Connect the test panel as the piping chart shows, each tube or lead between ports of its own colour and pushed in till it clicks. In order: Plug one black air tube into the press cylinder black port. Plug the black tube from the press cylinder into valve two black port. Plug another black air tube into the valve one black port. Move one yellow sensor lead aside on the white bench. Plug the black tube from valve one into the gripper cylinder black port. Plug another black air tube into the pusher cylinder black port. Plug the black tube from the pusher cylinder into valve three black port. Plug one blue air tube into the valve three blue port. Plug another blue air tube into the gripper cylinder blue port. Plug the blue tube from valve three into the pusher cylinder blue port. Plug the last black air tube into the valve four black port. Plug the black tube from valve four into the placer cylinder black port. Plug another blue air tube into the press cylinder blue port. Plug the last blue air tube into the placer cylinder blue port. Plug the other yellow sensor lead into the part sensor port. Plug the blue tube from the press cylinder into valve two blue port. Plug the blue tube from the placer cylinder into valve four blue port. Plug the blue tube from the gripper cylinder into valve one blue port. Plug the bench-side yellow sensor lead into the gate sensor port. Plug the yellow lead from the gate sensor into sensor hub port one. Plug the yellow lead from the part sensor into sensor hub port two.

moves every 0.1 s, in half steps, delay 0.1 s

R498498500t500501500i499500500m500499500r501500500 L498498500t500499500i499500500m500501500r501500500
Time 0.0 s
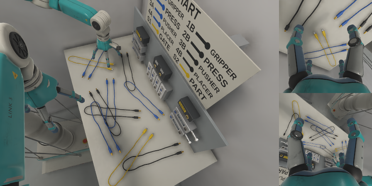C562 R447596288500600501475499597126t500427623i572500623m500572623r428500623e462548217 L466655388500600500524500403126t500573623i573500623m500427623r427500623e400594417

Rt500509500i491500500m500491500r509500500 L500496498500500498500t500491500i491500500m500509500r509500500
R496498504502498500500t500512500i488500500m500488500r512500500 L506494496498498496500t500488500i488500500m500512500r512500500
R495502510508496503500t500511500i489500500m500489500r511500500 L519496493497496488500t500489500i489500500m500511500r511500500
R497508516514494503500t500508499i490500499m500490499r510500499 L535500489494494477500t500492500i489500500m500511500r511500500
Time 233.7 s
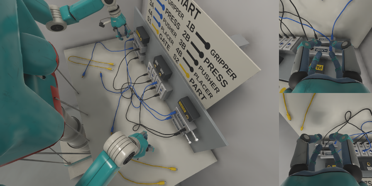C562 R517649269540590519529468590030t500478623i522500623m500522623r478500623e450624208 L488641415533594492416533543033t500523623i523500623m500477623r477500623e406616407

L444524445506534498500e439516487
L450546452513532509500
L459566463517528519500
L466576473518524525500
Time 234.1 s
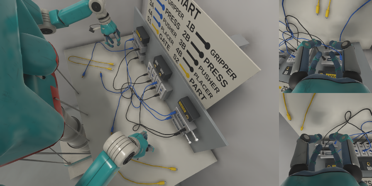C562 R517649269540590519529468590030t500478623i522500623m500522623r478500623e450625208 L477647404530595489429529564032t500523623i523500623m500477623r477500623e393620405

L471582482516522527500
L477582488512520525500
L484570495508516521500
L490554497507512517500
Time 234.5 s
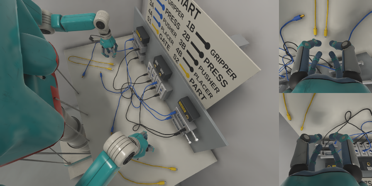C562 R517649269540590519529468590030t500478623i522500623m500522623r478500623e450625208 L470666401510599497436509577032t500523623i523500623m500477623r477500623e393620405

L494534498503508508500
L498514500502504502500
hold
L500498500500500500500
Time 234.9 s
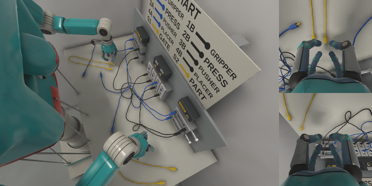C562 R517649269540590519529468590030t500478623i522500623m500522623r478500623e450625208 L469672401504600499440503580032t500523623i523500623m500477623r477500623e395620404

hold
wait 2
L494510500498500494500
L490526501499500488500
L486538503499500484500e461510483
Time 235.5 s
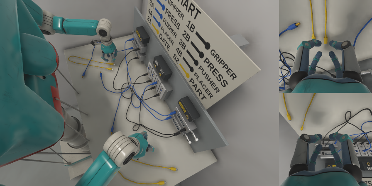C562 R517649269540590519529468590030t500478623i522500623m500522623r478500623e450625208 L469674400507600498440506580032t500523623i523500623m500477623r477500623e394620404

L486544503497500484500
L488542501499500488500
L494534500499500492500
L498522498
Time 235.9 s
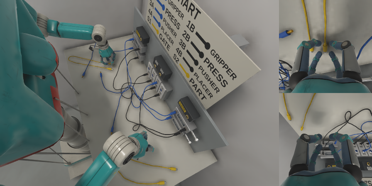C562 R517649269540590519529468590030t500478623i522500623m500522623r478500623e450625208 L467683401517599497441512580032t500523623i523500623m500477623r477500623e386622401

L498512500
hold
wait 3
Lt500501501
Li500500501
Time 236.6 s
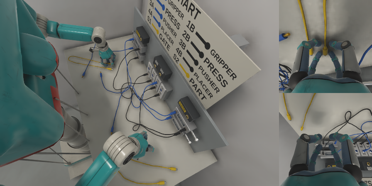C562 R517649269540590519529468590030t500478623i522500623m500522623r478500623e450625208 L467685401518598497441513580031t500522623i523500623m500477623r477500623e386622400

Lt500502501
hold
hold
L500504500
L498506500
hold
Lt500503501
hold
hold
L498506500500500500500i501500500
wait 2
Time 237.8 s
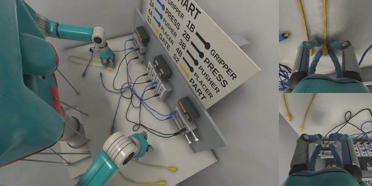C562 R517649269540590519529468590030t500478623i522500623m500522623r478500623e450625208 L467686401518598497441513580032t500522623i522500623m500477623r477500623e386622401

L498502500t500497501i496500500m500504500r505500500
L500500500t500496500
L500500498t500496500i496500500m500505500r505500500
Lt500495500i496500500m500505500r505500500
L498498498i496500500m500505500r505500500
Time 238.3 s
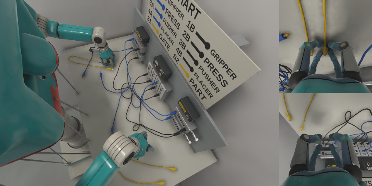C562 R517649269540590519529468590030t500478623i522500623m500522623r478500623e450625208 L467686401518598497441513580025t500518623i519500623m500480623r481500623e386622400

Lt500496500i496500500m500505500r505500500
Lt500496500i496500500m500501500r501500500
Lt500496500i496500500
Lt500496500i495500500m500500499r500500499
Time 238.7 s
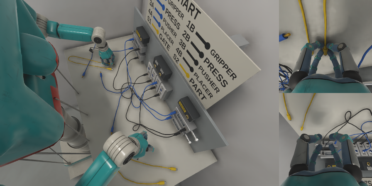C562 R517649269540590519529468590030t500478623i522500623m500522623r478500623e450625208 L467686401518598497441513580016t500513623i514500623m500483624r484500624e385622400

Lt500495500i495500500
Lt500498499i496500498m500505498r506500498
Lt500491495i487500493m500515494r516500493
Lt500485490i478500486m500524487r524500487
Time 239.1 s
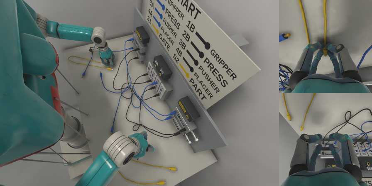C562 R517649269540590519529468590030t500478623i522500623m500522623r478500623e450625208 L467686401518598497441513580014t500511623i512500623m500484623r485500623e385622400

Lt500483489i476500484m500525485r525500484
hold
Lt500485491i478500485
Lt500488492
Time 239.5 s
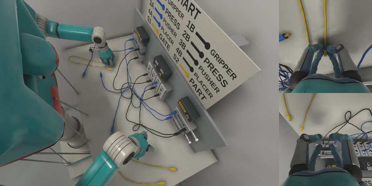C562 R517649269540590519529468590030t500478623i522500623m500522623r478500623e450625208 L467685401518598497441513580008t500506621i508500621m500485623r486500623e385622400

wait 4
L500492500
L500482498498496498500
L504458496494492494500
L508434495489490487500
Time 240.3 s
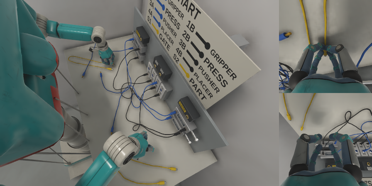C562 R517649269540590519529468590030t500478623i522500623m500522623r478500623e450625208 L467684401518598497440514579008t500506621i508500622m500485623r486500623e385622401

L514414495483488483500
L516406495479488482500e488498503
L520404496475486482500
L525408494473486482500
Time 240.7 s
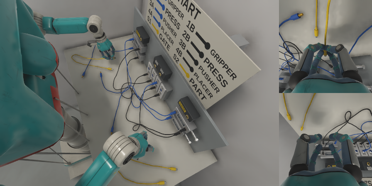C562 R517649269540590519529468590030t500478623i522500623m500522623r478500623e450625208 L470667400530595488436529571008t500506621i508500622m500485623r486500623e382621402

L528412496469486484500
L532416499465484485500
L536422499463484489500
L540428499462484493500
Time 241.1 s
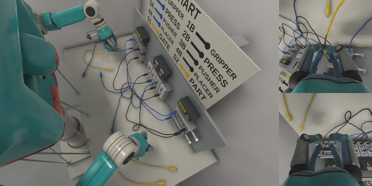C562 R517649269540590519529468590030t500478623i522500623m500522623r478500623e450625208 L475650399542587473434549557008t500506621i508500622m500485623r486500623e384621403

L550436502462482501500e562498501
L556446502465480513500e578494504
L558460501476478526500
L558476503491480533500
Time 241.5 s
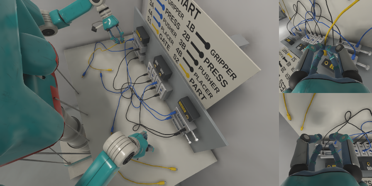C562 R517649269540590519529468590030t500478623i522500623m500522623r478500623e450625208 L486635398547576455427562529008t500506621i508500622m500485623r486500623e397620403

L546488502506486529500
L530496500512494521500
L514500501509498511500
L504500502
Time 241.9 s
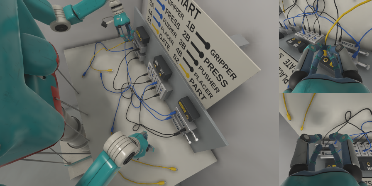C562 R517649269540590519529468590030t500478623i522500623m500522623r478500623e450625208 L496632399535584459413546521008t500506621i508500622m500485623r486500623e412615407

L500500500
L500498500500500500500
hold
L498498500
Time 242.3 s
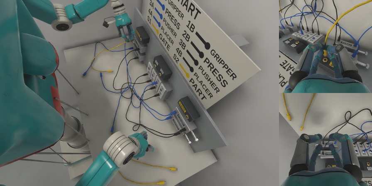C562 R517649269540590519529468590030t500478623i522500623m500522623r478500623e450625208 L497632399534586461413544521007t500506621i508500622m500485623r486500623e413614407

hold
hold
hold
L512498505500500502500
L523498510
